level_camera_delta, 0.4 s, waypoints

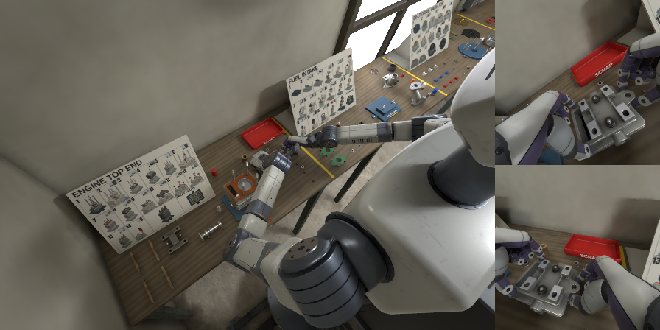R 167 915 635, -47 82 -33, -58 0 81, 8, tips 15 31 124, 15 64 125, 6 43 71, -10 40 63, -21 40 56. L 69 908 567, 7 100 5, 58 0 -81, 53, tips 15 -1 124, 15 -93 125, 6 -44 67, -10 -40 59, -21 -40 53. Base. Camera 950, 0 84 54, 100 0 0

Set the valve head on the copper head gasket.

R500500500500500500492t504529488i506471487m500500495r500500496l500500497 L500500500500500500485t502460495i503538496m500500497r500499498l500499498 B500500500
